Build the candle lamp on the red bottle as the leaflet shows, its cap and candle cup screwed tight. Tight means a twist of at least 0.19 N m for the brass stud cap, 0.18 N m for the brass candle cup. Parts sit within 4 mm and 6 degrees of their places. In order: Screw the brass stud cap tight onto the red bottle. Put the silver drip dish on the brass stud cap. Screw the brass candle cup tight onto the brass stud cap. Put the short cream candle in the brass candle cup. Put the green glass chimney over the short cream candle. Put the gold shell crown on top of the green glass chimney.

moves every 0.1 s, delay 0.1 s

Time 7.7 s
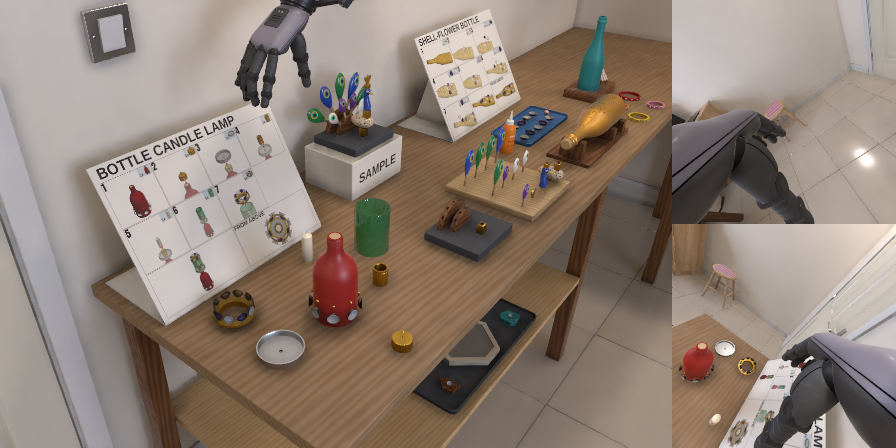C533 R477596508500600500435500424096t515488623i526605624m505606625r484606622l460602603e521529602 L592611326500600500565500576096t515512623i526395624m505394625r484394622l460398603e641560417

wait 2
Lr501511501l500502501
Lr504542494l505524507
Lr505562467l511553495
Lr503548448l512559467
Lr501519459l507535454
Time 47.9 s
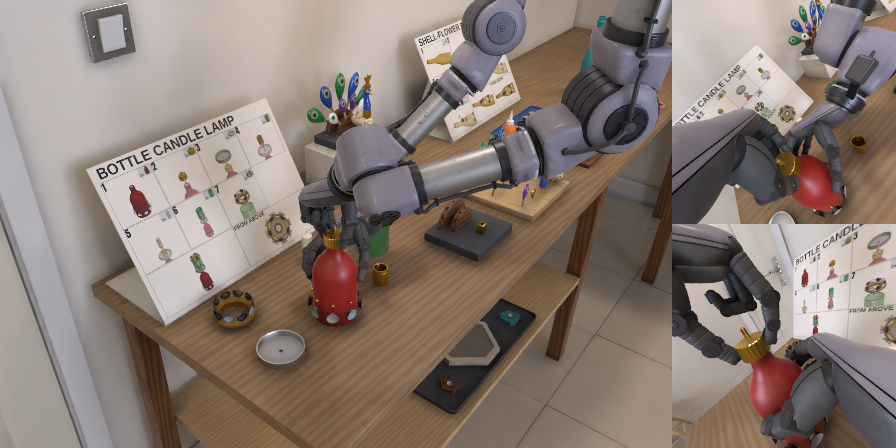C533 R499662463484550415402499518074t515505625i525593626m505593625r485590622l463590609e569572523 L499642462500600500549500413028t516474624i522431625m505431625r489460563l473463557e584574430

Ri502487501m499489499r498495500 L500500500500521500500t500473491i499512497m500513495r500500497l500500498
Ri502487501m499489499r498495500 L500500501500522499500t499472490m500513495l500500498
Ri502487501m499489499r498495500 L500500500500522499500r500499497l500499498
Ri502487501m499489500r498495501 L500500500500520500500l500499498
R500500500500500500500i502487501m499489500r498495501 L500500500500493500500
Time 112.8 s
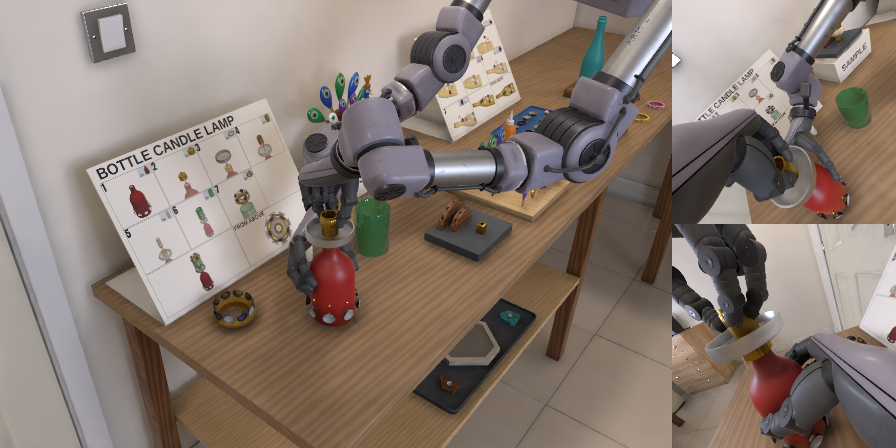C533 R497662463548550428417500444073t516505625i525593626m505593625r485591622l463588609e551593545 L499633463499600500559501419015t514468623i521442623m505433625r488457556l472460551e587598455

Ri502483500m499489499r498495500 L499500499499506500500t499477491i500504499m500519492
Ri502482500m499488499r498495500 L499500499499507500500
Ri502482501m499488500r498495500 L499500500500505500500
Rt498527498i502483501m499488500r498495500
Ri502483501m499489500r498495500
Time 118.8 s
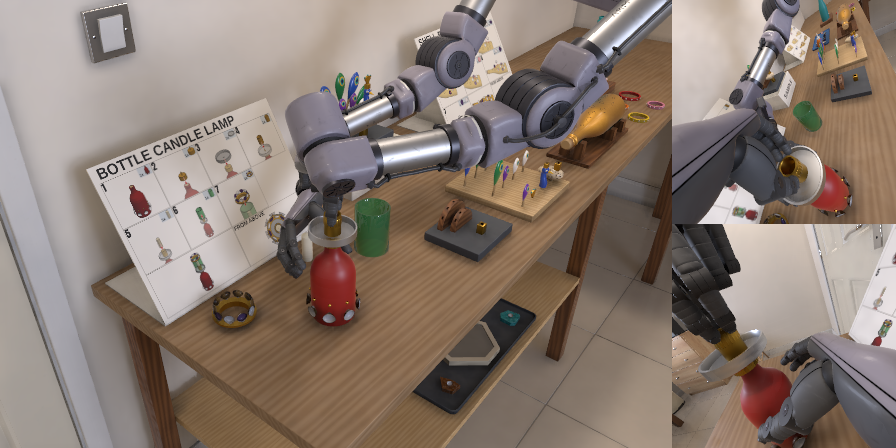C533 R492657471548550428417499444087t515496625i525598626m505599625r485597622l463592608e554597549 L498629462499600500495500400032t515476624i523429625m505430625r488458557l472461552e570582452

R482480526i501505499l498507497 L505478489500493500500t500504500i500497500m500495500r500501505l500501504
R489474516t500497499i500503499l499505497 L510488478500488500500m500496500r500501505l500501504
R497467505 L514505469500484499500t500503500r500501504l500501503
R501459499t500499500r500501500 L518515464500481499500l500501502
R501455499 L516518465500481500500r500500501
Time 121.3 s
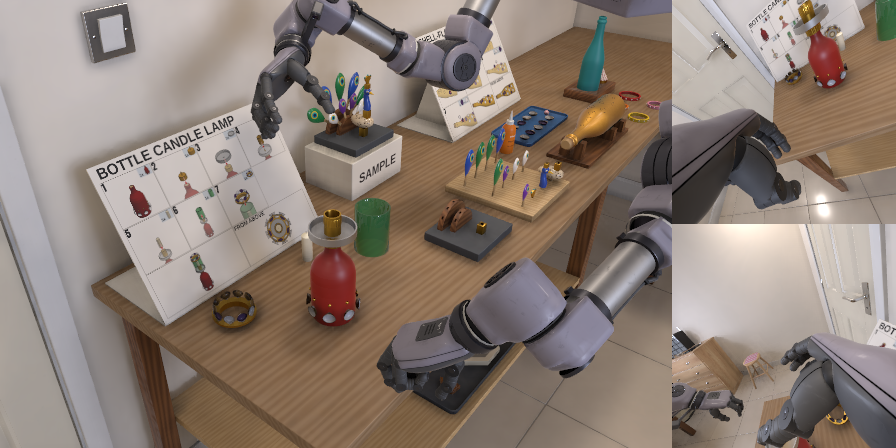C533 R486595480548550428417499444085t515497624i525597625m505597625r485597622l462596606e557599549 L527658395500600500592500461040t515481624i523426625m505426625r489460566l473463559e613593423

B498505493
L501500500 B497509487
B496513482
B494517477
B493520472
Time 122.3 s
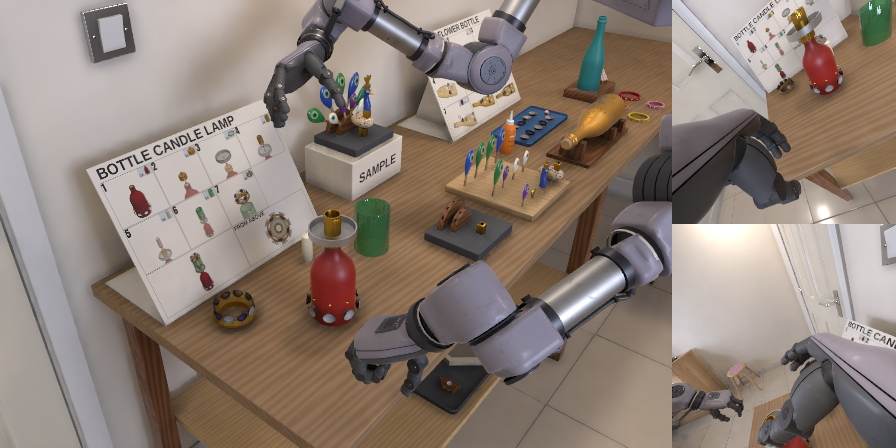C533 R490595490534550420408499461085t515497624i525597625m505597625r485597622l462596606e572599544 L515659398500600499583499445040t515481624i523426625m505426625r489460566l473463559e606593411

B487540444
B486544439
B485548435
B485550432
B485551430
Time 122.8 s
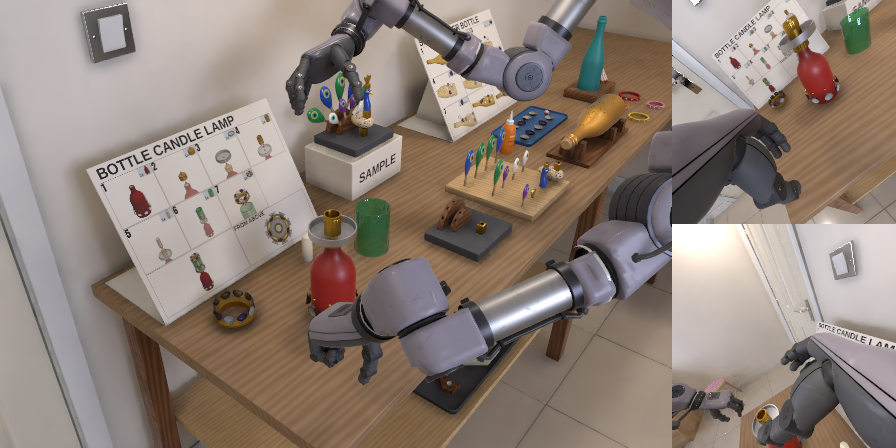C533 R498595500515550415402499482085t515497624i525597625m505597625r485597622l462596606e589599535 L502659405500600499569499427040t515481624i523426625m505426625r489460566l473463559e593593398

B484553427
B483556423
B483559420
B483559420
B483562416
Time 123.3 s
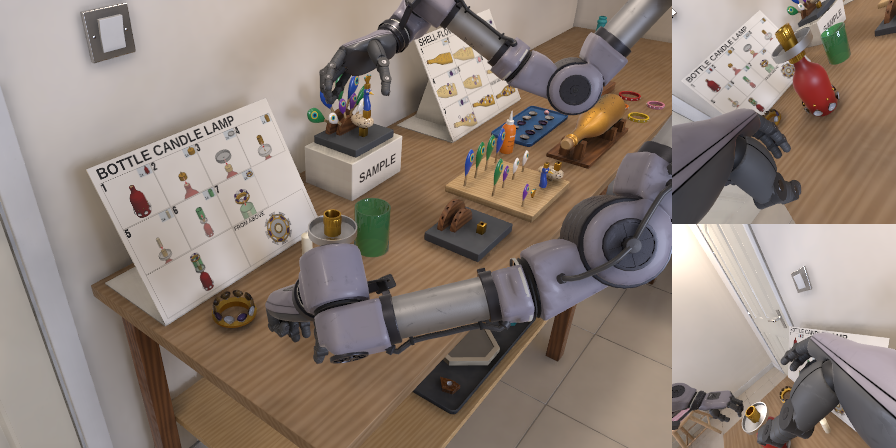C533 R510595510490550414401499511085t515497624i525597625m505597625r485597622l462596606e608599518 L487659418500600499545499411040t515481624i523426625m505426625r489460566l473463559e573593385

B483561416
B482562414
B482562415
B482563415
B482564413
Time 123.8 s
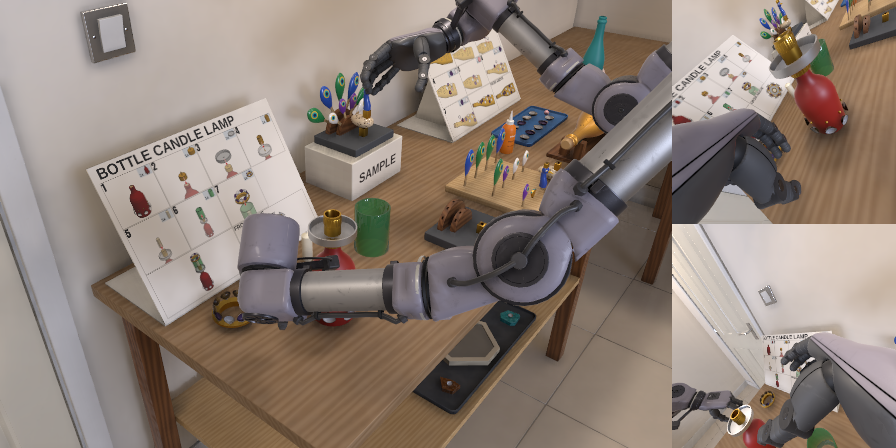C533 R527595517463550422409499542085t515497624i525597625m505597625r485597622l462596606e622599494 L476659437500600499515499401040t515481624i523426625m505426625r489460566l473463559e547593378

B482564412
B482563414
B483561417
B483562415
B483559418
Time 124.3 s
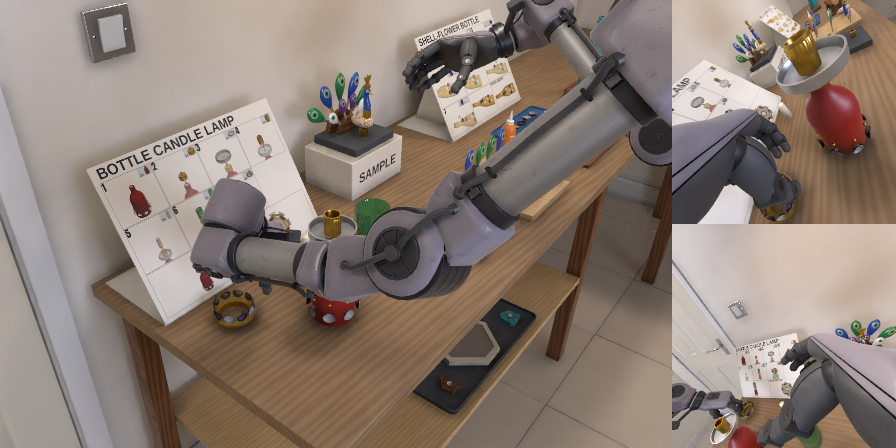C533 R545595517440550437427499569085t515497624i525597625m505597625r485597622l462596606e628599465 L471659458500600499482499402040t515481624i523426625m505426625r489460566l473463559e520593380

B483559419
B484555425
B484554426
B484553427
B485549432
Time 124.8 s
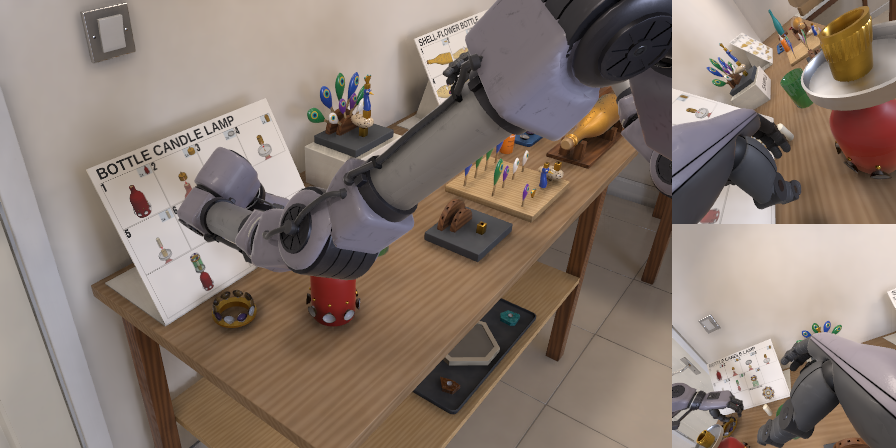C533 R561595513425550458450499587085t515497624i525597625m505597625r485597622l462596606e625599439 L473658478500600499454499411040t515481624i523426625m505426625r489460566l473463559e497593389

B485547435
B486545438
B487541444
B488539447
B489535451
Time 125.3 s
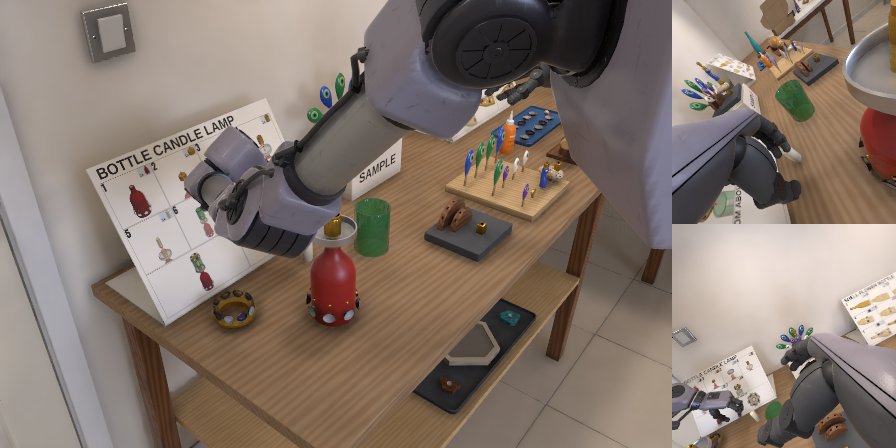C533 R572595507417550476472499596085t515497624i525597625m505597625r485597622l462596606e617599419 L478659493499600500435499424040t515481624i523426625m505426625r489460566l473463559e481593401

B490531457
B490529461
B492524467
B493521471
B494517476
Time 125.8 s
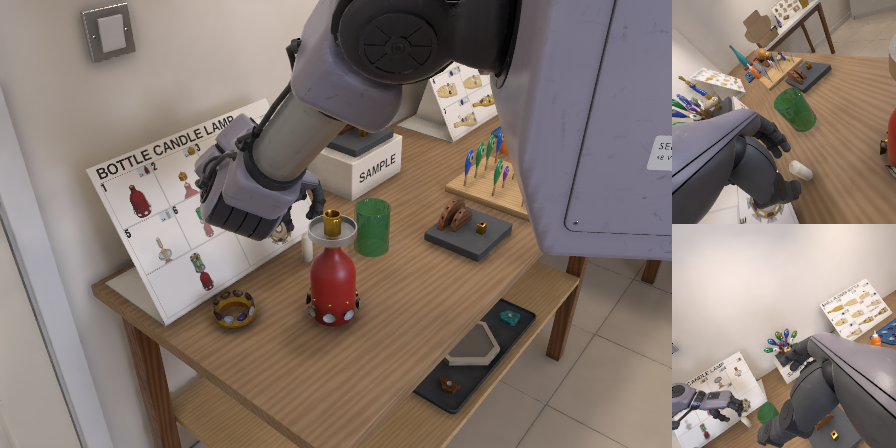C533 R578595501414550489487499599085t515497624i525597625m505597625r485597622l462596606e609599407 L483659501499600500424499435040t515481624i523426625m505426625r489460566l473463559e472593411

B495513481
B497509487
B498506492
hold
hold
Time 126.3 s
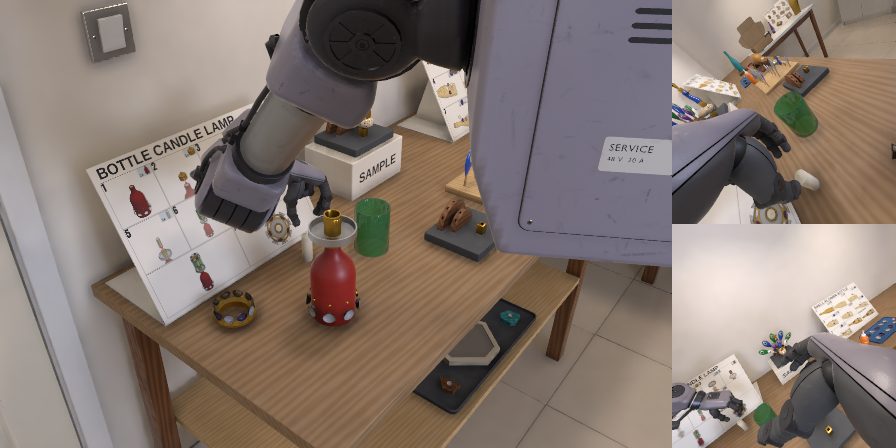C533 R581595499414550494492499600085t515497624i525597625m505597625r485597622l462596606e605599403 L486658505499600500421499439040t515481624i523426625m505426625r489460566l473463559e469593416

hold
hold
hold
L498509499
L497519498
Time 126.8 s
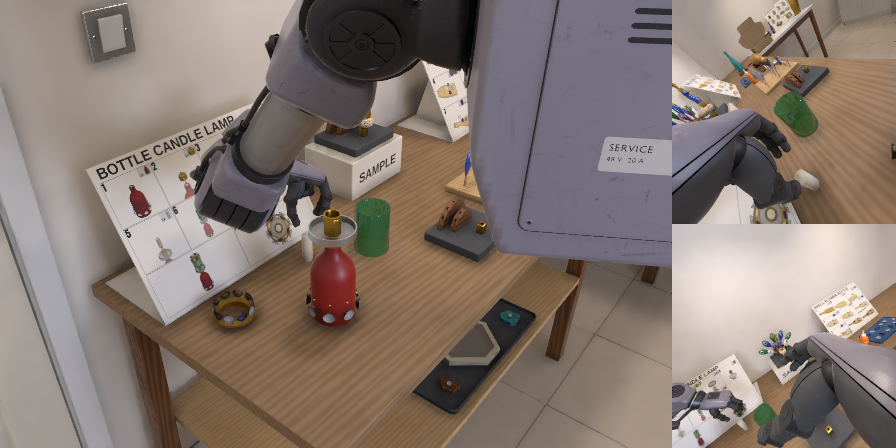C533 R581595499414550493492499600085t515497624i525597625m505597625r485597622l462596606e605599403 L486659504499600500421500439040t515481624i523426625m505426625r489460566l473463559e469593416

L498523499
L499523500t500499500i500502500m500502500
L500522500t500495500i499505500m500505500
L500520500t500492500i499508500m500508500
L500511500t500490500i499510500m500510500
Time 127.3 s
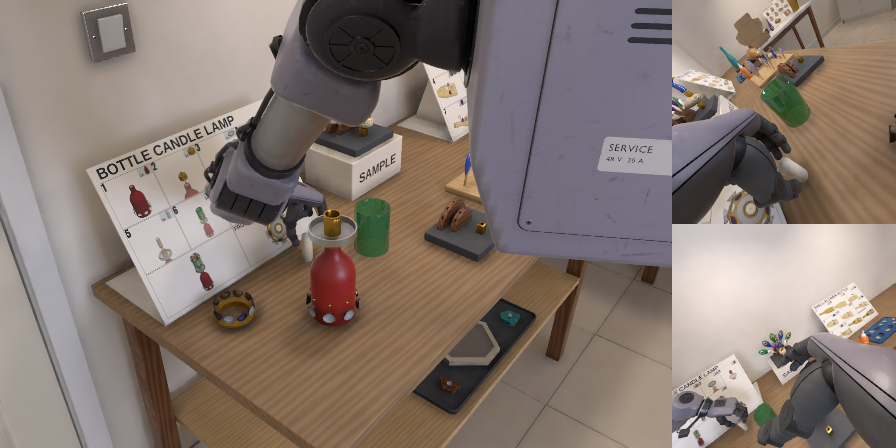C533 R581595499414550493492499600085t515497624i525597625m505597625r485597622l462596606e605599403 L485671504500600500421500439034t515478624i523429625m505429625r489460566l473463559e473593419

Lt500490500i499511500m500511500
Lt500490500i499506500m500505500
Lt500502500i499505500m500501500
Lt501498499i500502499m500502499
Lt501493497i500504498m500505498r500500497l500499498
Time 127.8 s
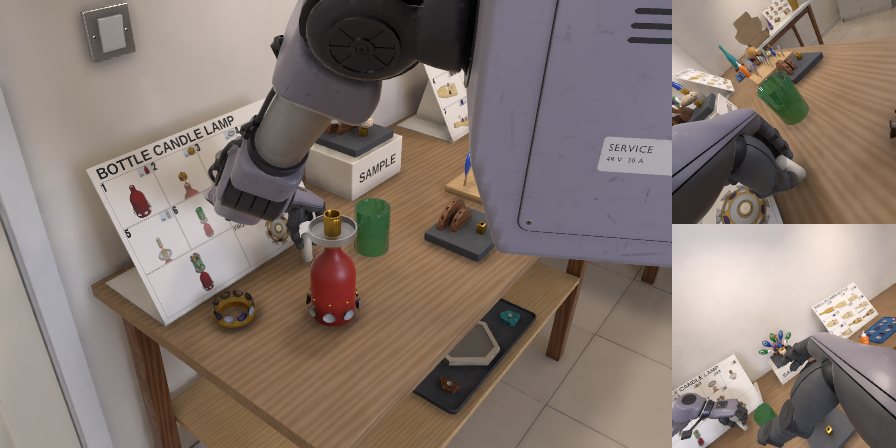C533 R581595499414550493492499600085t515497624i525597625m505597625r485597622l462596606e605599403 L485673504499600500421500439017t515471625i522439626m505438626r489460566l473463559e474592421

L500498500m500504498l500500497
L500486500500503499500r500500497
L499472500500507499500t500492498i500505499m500504498r500500497l500500498
L498459500500512500500l500500498
L499453499500516500500t501491498m500505499r500500497l500500498
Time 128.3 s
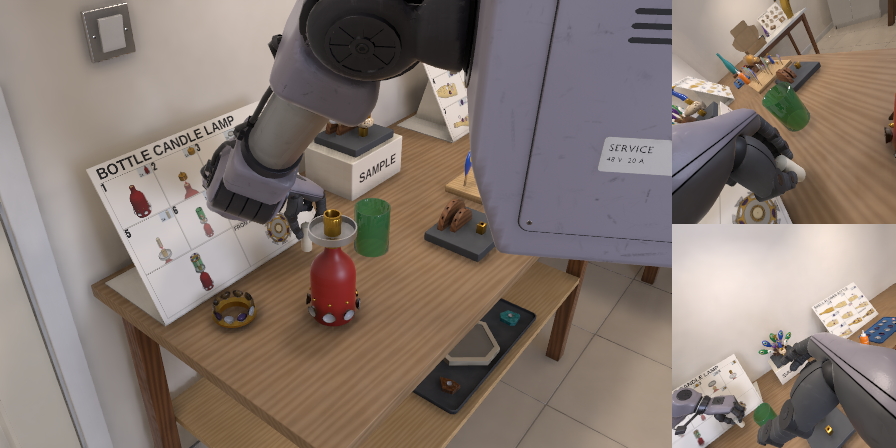C533 R581595499414550493492499600085t515497624i525597625m505597625r485597622l462596606e605599403 L485665504500600500417500445015t515469624i522440625m505439625r489460562l473462556e472592419

L502450493500519500500t501489497i500506498m500505498r500499497l500499498
L505452486500519499500m500506498l500499498
L507456477499519499500r500499497l500499498
L509460470499520499500l500499498
L511466464499520499500
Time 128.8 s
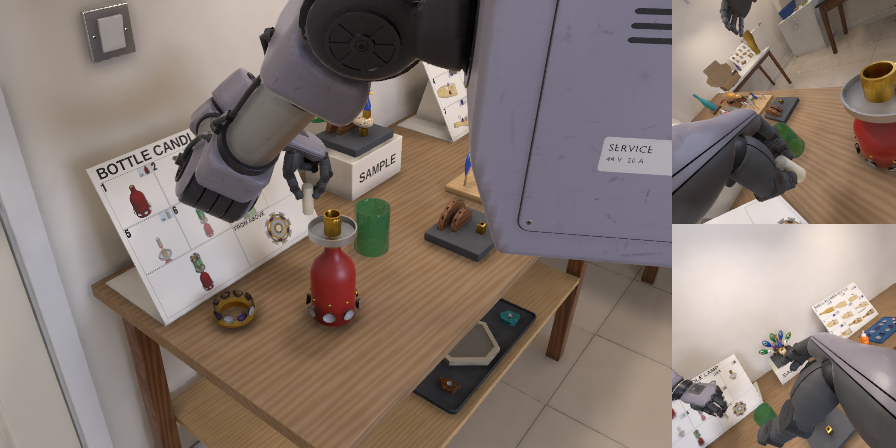C533 R581595499414550493492499600085t515497624i525597625m505597625r485597622l462596606e605599403 L487639496500600501403500476015t515469624i522440625m505439625r488458557l473461552e463589416

L512469461499520500500r500499499l500499499
L513470460499519500500
L513470459499519499500
L513472459499520499500
L512475461498518499500
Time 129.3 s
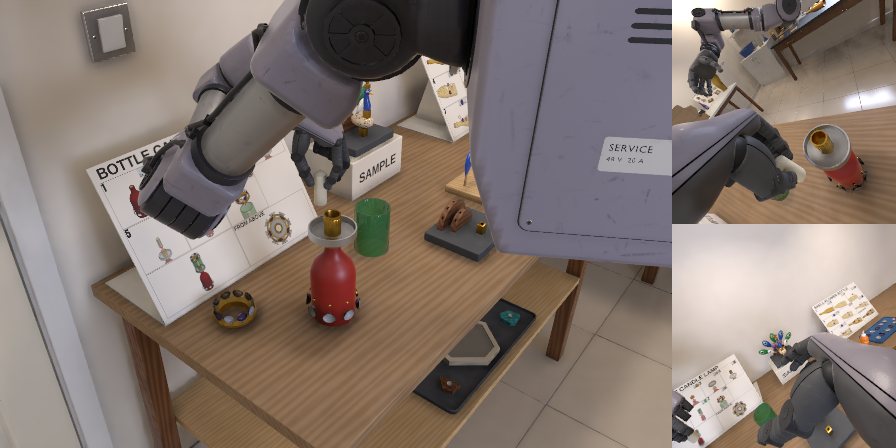C533 R581595499414550493492499600085t515497624i525597625m505597625r485597622l462596606e605599403 L493623475500600502401500512015t515469624i522440625m505439625r488457556l472460551e455589407

L511483466498513499500
L508493474499507499500
L504499486499503499500
hold
L501500500
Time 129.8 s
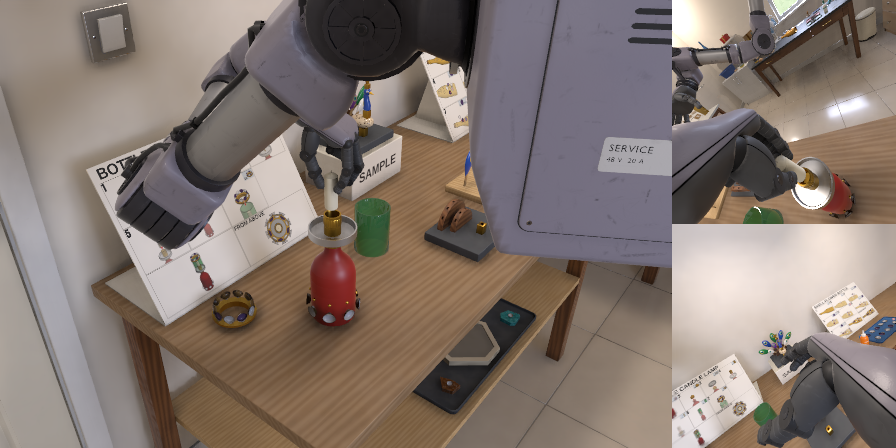C533 R581595499414550493492499600085t515497624i525597625m505597625r485597622l462596606e605599403 L497617462501600500404500528015t515469624i522440625m505439625r488457556l472460551e451588401

hold
hold
L500502500
L501504501500500501500
L501505501
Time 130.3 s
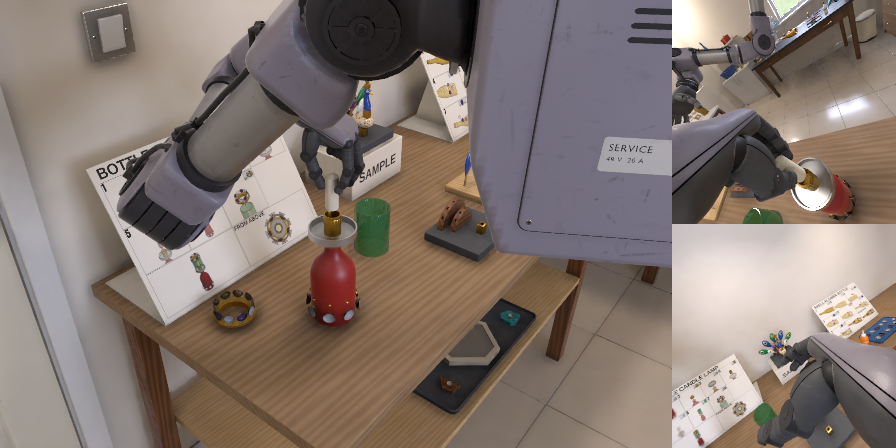C533 R581595499414550493492499600085t515497624i525597625m505597625r485597622l462596606e605599403 L498617462501600500404501528015t515469624i522440625m505439625r488457556l472460551e451588401

L501505500
L500505500
L500505500
L500505500
L500505500
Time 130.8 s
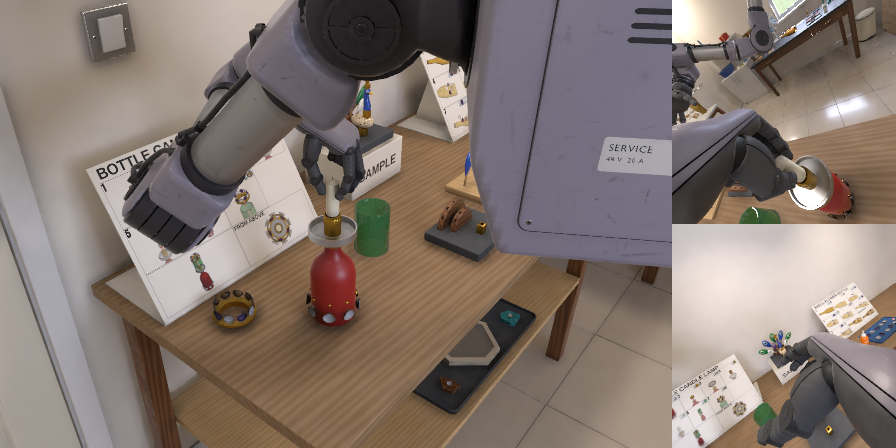C533 R581595499414550493492499600085t515497624i525597625m505597625r485597622l462596606e605599403 L498620462500600500404500528015t515469624i522440625m505439625r488457556l472460551e452590401

L500505500
L500505500
L500505500
L500505500
L500506500
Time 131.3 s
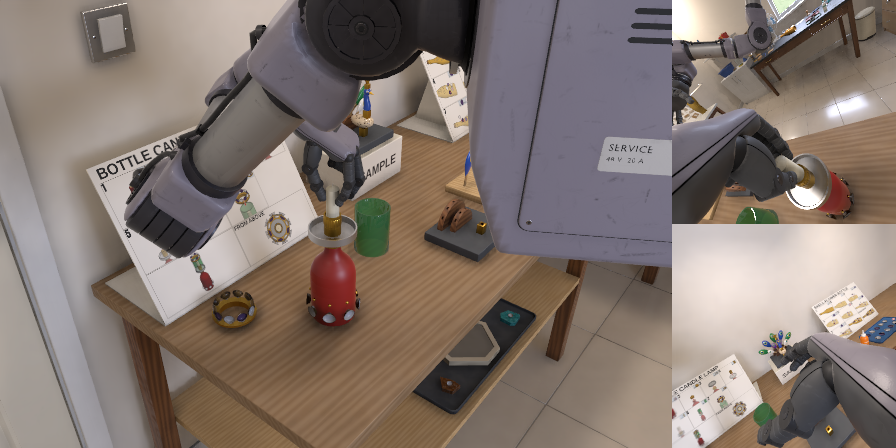C533 R581595499414550493492499600085t515497624i525597625m505597625r485597622l462596606e605599403 L498623462500600500404500528015t515469624i522440625m505439625r488457556l472460551e453590400

L500505500
L500505500
L500505500
L500503500
hold
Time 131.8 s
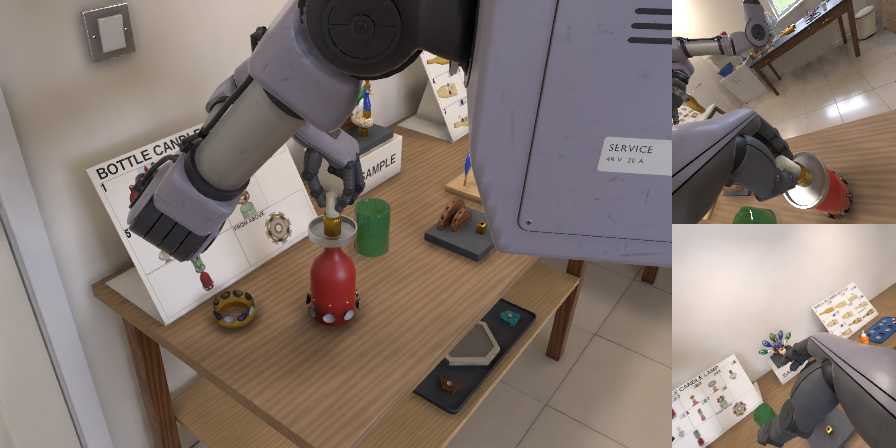C533 R581595499414550493492499600085t515497624i525597625m505597625r485597622l462596606e605599403 L498626462500600500404500528015t515469624i522440625m505439625r488457556l472460551e454591399

hold
L500501500500498500500t500495499i500502499m500503499
L500501500500497500500t499500500i500501500m500501500
Lt500501500i500499500m500499500
L500501500500499500500
Lt501500500i500499500m500499500
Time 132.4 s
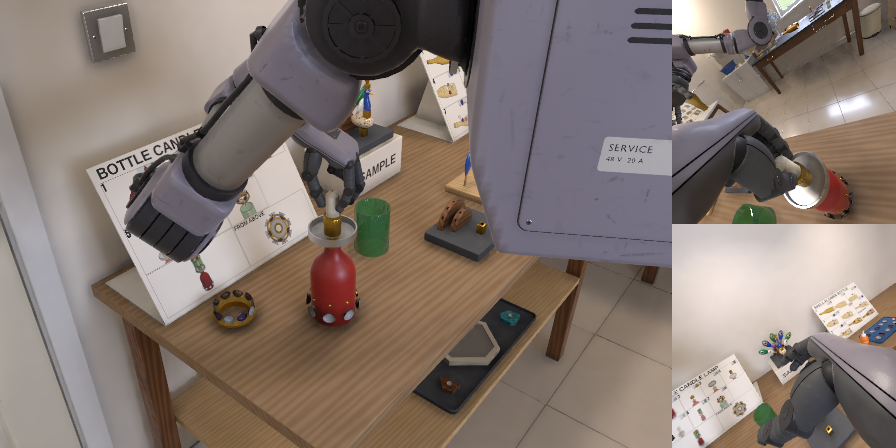C533 R581595499414550493492499600085t515497624i525597625m505597625r485597622l462596606e605599403 L498626462500600500403500526017t514471624i522440625m505439625r488457556l472460551e453591399

L500499500t500501500i500498500m500498500
L500495500t500505500i501494500m500494500
L500491500t500509500i501489500m500490500r500502505l500501504
L500484500t500509500i501489500m500490500r500501505l501502505
L501479502t501500500i500499500m500499500r500500506l501502506
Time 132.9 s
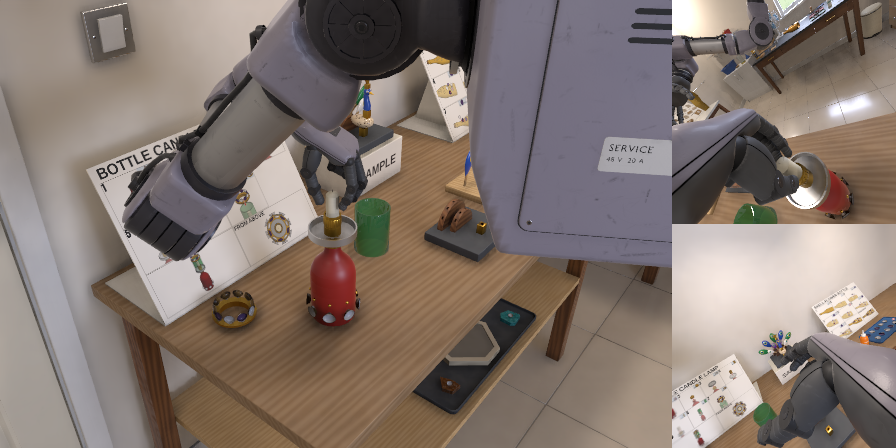C533 R581595499414550493492499600085t515497624i525597625m505597625r485597622l462596606e605599403 L498624462500600500403500525029t515476624i522433625m505432625r488458557l472461552e452590399

L504484510500496500500t500501500i500499500m500499500r500501505l500501504
L507494519500492500500t500503500i500497500m500497500r500501504l500500503
L510505525500488500500t500508500i501492500m500492500r500501503
L511512529500485500500t500510500i501490500m500490500
L511515530500483500500t500511500i501489500m500489500
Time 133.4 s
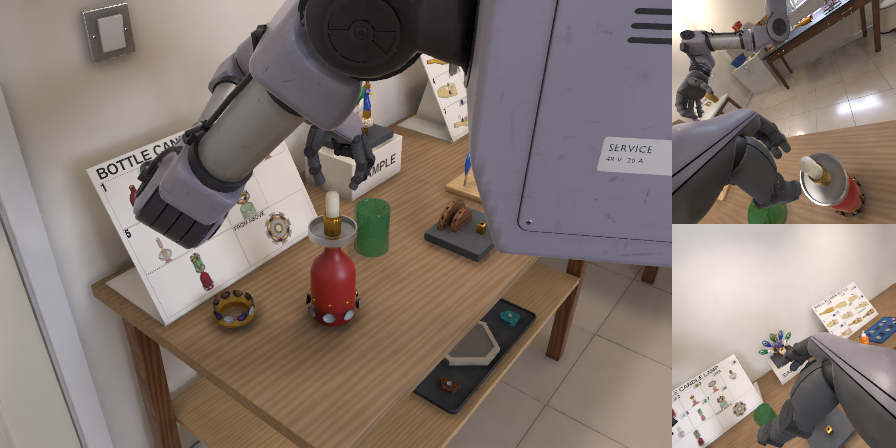C533 R581595499414550493492499600085t515497624i525597625m505597625r485597622l462596606e605599403 L501619469500600500401500515043t515483624i523425625m505424625r489460565l473462559e455590404

L512517531500482500500t500511500i501489500m500489500
L512517531501482500500t500511500i501490500m500490500
L512517531501482500500t500511500i501490500m500490500
L511517531501482501500t500511500i501491500m500490500
L511517530501483501500t500506500i501493500
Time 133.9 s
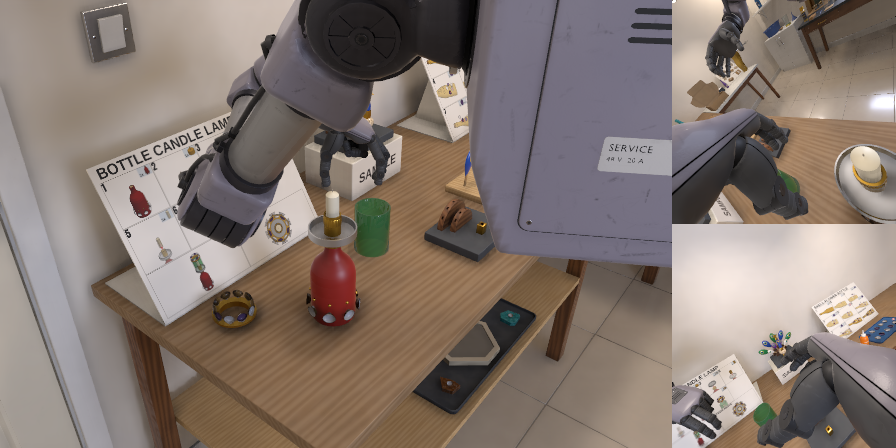C533 R581595499414550493492499600085t515497624i525597625m505597625r485597622l462596606e605599403 L507628486500600499402500482078t515500624i525407626m505407626r489460566l473462559e466595410

L512517530501482500500
L512517530501482500500
L511518531501482500500
L511518531501482500500
L511519529501482501500
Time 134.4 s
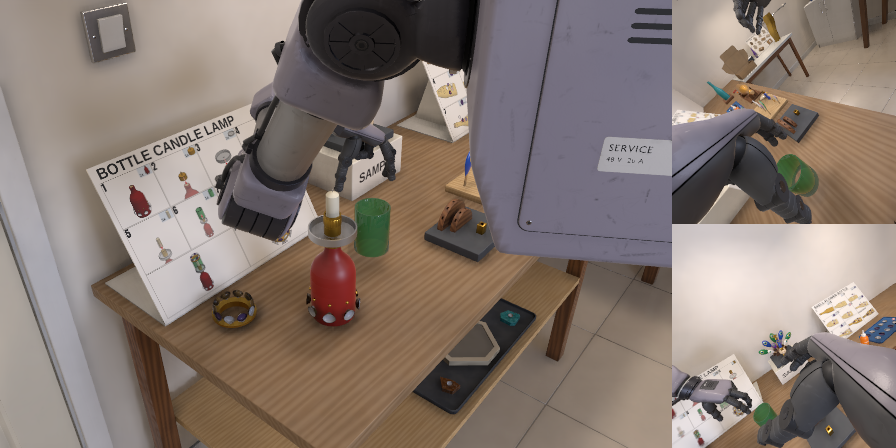C533 R581595499414550493492499600085t515497624i525597625m505597625r485597622l462596606e605599403 L513637502500600499413500451091t515506624i525400626m505401626r489460566l473462559e476596417

L510521526501483501500
L508522519501488500500
L504521511501494500500
L501514505
hold
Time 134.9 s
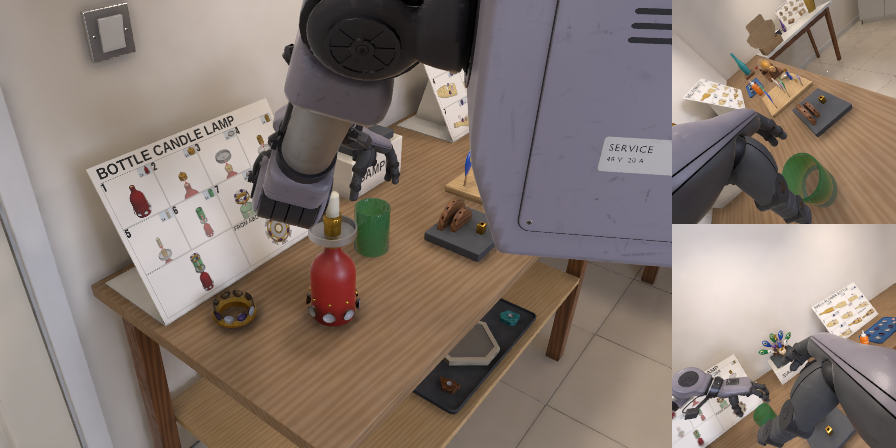C533 R581595499414550493492499600085t515497624i525597625m505597625r485597622l462596606e605599403 L518648514500600499427500432091t515506624i525400626m505401626r489460566l473462559e485596422

hold
hold
L500510500
L500519500501500501500
L501524499
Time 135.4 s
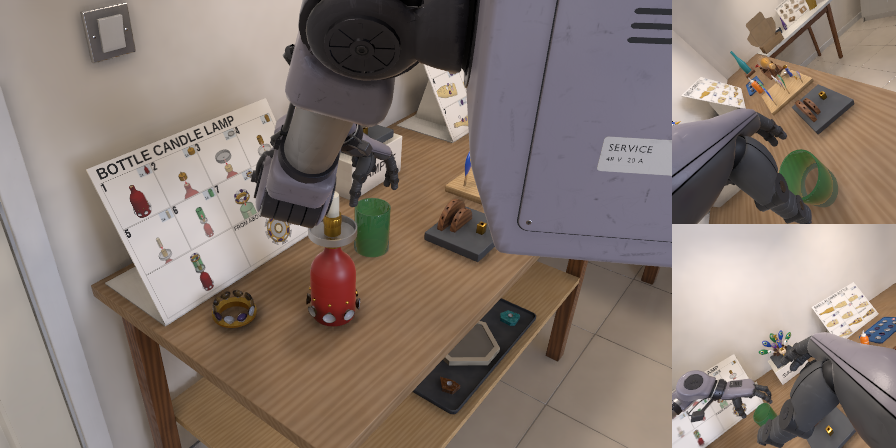C533 R581595499414550493492499600085t515497624i525597625m505597625r485597622l462596606e605599403 L518652514500600499427500431091t515506624i525400626m505401626r489460566l473462559e486596422

L501524499t500498500i500501500m500501500
L500522500t500495500i500505500m500505500
L500519500t500492500i499508500m500508500
L500510500t500490500i499509500m500510500
L500503500t500490500i499510500m500510500
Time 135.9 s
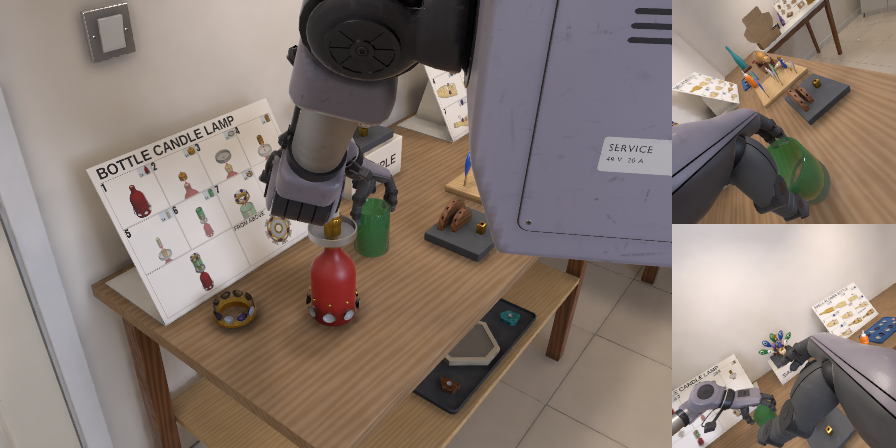C533 R581595499414550493492499600085t515497624i525597625m505597625r485597622l462596606e605599403 L518663514499600500427500431077t515499625i525407626m505407626r489460566l473462559e489596423

Lt500499500i500501500m500501500
Lt500496500i500501500m500501499r500500499l500500499
Lt500489500i500503500m500504499r500500497l500500497
Lt501486500i500505500m500506499
Li500505500m500506500r500500497l500500498
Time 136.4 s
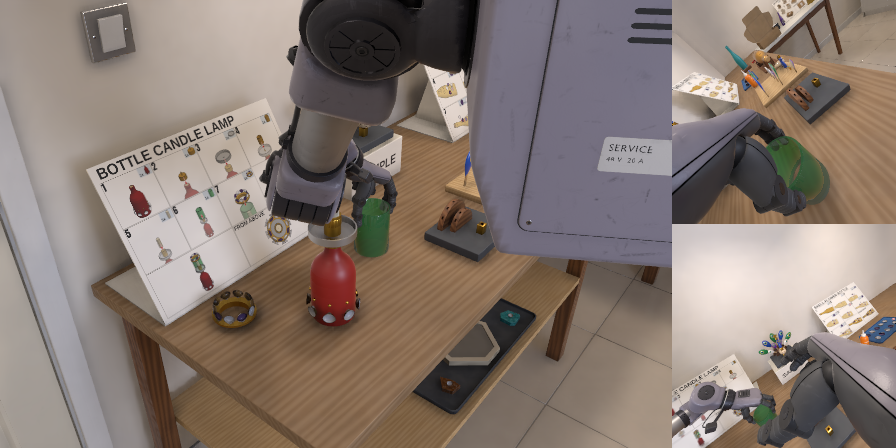C533 R581595499414550493492499600085t515497624i525597625m505597625r485597622l462596606e605599403 L518664514499600500427500431067t515493625i524412626m505411625r489460564l473462557e489596423

Lt501486499i499508500m500509499r500500497l500500498
Ll500500498
Lr500500497l500500498
L500492500l500499498
L500479500500501500500r500499497l500499498
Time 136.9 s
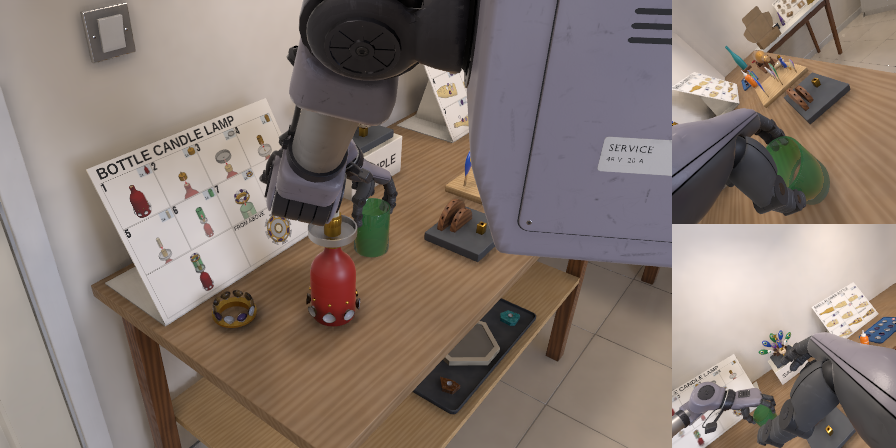C533 R581595499414550493492499600085t515497624i525597625m505597625r485597622l462596606e605599403 L518663514499600500427500431066t515493624i524413626m505412625r489460559l473462554e489596423

L500465501500504500500
L499454501500507500500r500499498l500499498
L498449497500509499500
L496449491500510499500
L493452483499511500500r500498499l500499500
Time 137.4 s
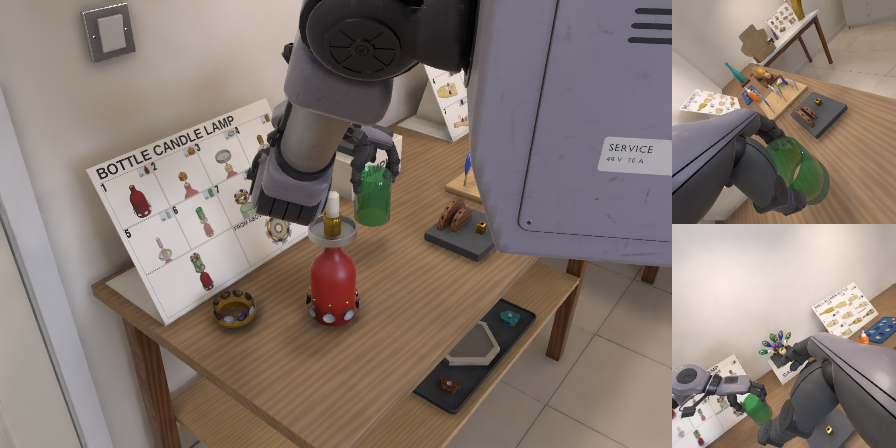C533 R581595499414550493492499600085t515497624i525597625m505597625r485597622l462596606e605599403 L518642513500600501420501440066t515493624i524413626m505412625r488459556l472461551e484595422

L490455476499511500500
L488459471499510499500
L487462467499510499500
L486464464499511500500
L485466463499510500500
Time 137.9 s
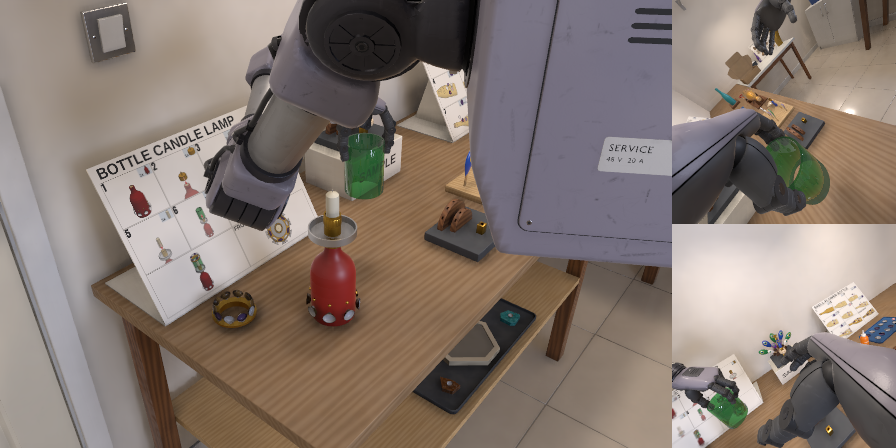C533 R581595499414550493492499600085t515497624i525597625m505597625r485597622l462596606e605599403 L512619498500600501410501456066t515493624i524413626m505412625r488457555l472460551e472593418

L485466462499510499500
L485467463499510499500
L485466463499510500500
L485466463499511500500
L484467461499511500500
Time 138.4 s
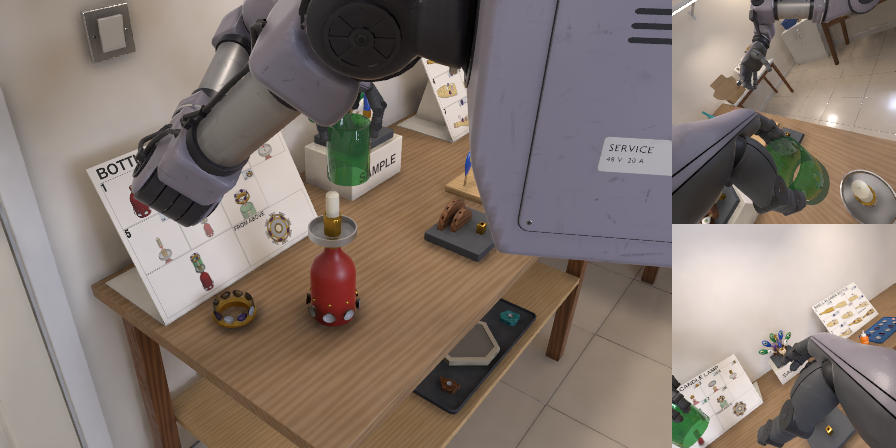C533 R581595499414550493492499600085t515497624i525597625m505597625r485597622l462596606e605599403 L504601478500600502403500474066t515493624i524413626m505412625r488457555l472460551e453586409

L484472461499510499500
L487486467499508499500
L492507480
L497516492
L499509498499500500500
